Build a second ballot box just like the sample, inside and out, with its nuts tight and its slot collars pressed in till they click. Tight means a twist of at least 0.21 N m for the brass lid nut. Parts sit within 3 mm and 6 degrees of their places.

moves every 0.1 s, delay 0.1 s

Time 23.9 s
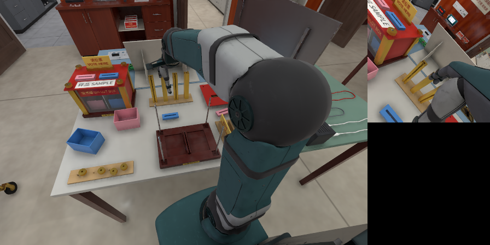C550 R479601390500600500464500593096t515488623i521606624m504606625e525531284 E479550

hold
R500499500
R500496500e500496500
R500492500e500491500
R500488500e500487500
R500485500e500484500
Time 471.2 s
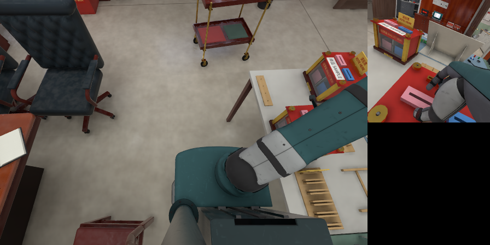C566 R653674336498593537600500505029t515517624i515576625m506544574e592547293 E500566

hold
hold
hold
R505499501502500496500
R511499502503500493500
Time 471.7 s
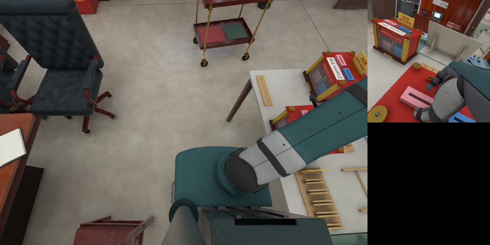C566 R654674336499593537600500505029t515517624i515576625m506544574e592548293 E500566

R512500502503500492500
R511501501503500492500
R507504500
R502506500t500501500
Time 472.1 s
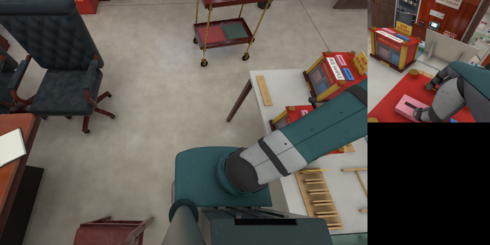C566 R659674337509591541599488505029t516516624i515576625m506544574e595550294 E500566

R501506500
Rt499502501
Rt499502501
hold
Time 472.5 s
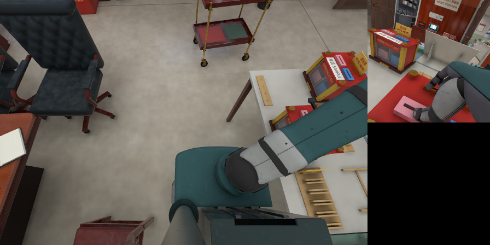C566 R659674337508591541599489505029t516516624i515576625m506544574e595551294 E500566

R502505500t499502500
R502498500t499502500
R501490500499499499500
R495481504496495498500t500501500
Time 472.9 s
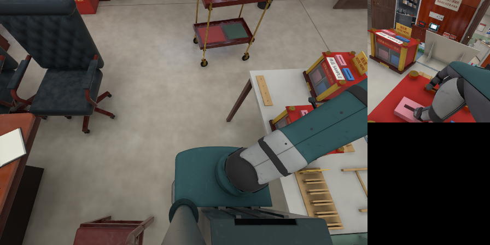C566 R658672337508591541599489506027t515518625i515576625m506544574e593549293 E500566

R487478510491489498500t500499500
R479486518486482499500
R474496523482477499500
R472499523481474498500
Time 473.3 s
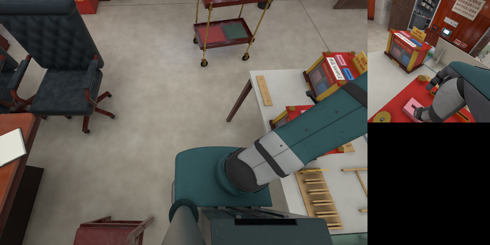C566 R650667343502597523594490532028t515517625i515576625m506544574e586543293 E500566

R471500521482474498500
R473504518485477498500
R478511515488481499500
R487515510493489500500
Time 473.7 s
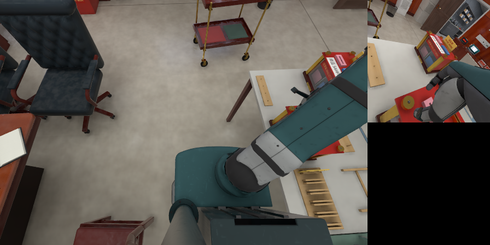C566 R641668349502600502579497561028t515517625i515576625m506544574e582542296 E500566

R495515504
R498509501
hold
hold
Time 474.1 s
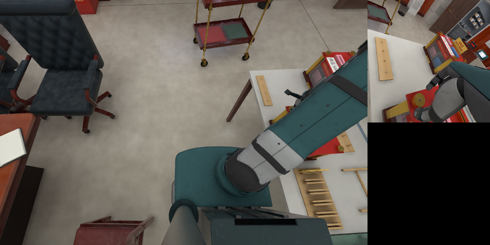C566 R638673350501600499575500566028t515517625i515576625m506544574e583545300 E500566

hold
R500505500
R500509500
R499511500
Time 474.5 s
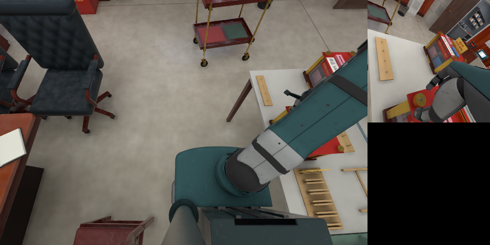C566 R638675350501600499575500566028t515517625i515576625m506544574e584546301 E500566

R499510500
hold
hold
R500500500
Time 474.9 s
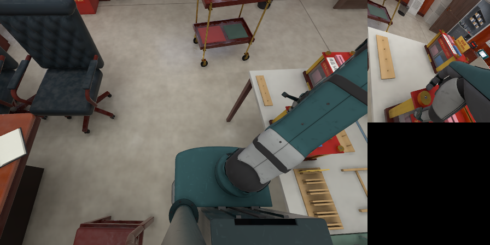C566 R638678350501600499575500566028t515517625i515576625m506544574e586548302 E500566

hold
Rt501505500i500495500
hold
Rt501505500i500495500
Rt500505500i500495500
Rt500505500i500495500
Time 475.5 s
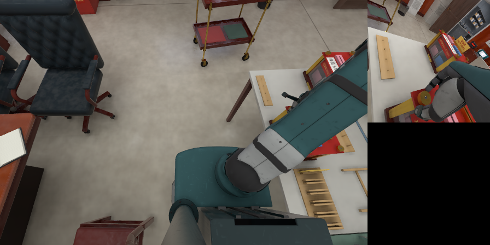C566 R638678350501600499575500566020t515522625i515571625m507544574e586548302 E500566

Rt500505500i500495500
Rt500505500i500495500
Rt500505500i500495500
Rt500503499i500497499
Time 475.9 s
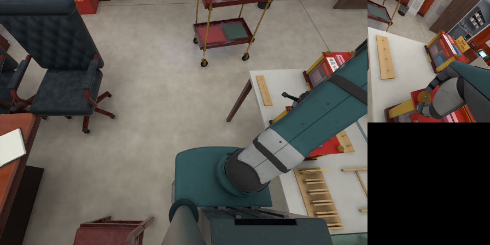C566 R638678350501600499575500566012t515528624i515566625m507544574e586548302 E500566

Rt501508497i501492497m500500498
Rt501513496i502486496m500500497
Rt501514496i502486496m500500497
Rm500500497
Rm500500497
Rm500500497
Rm500500497
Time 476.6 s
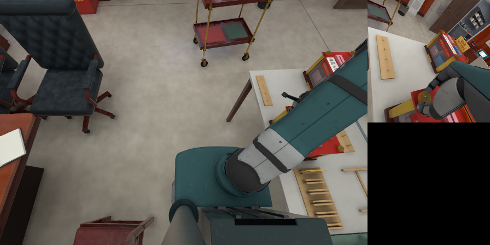C566 R638678350501600499575500566011t515529624i516565625m507544569e586548302 E500566

hold
Rm500500497
hold
Rt502514496m500500497
hold
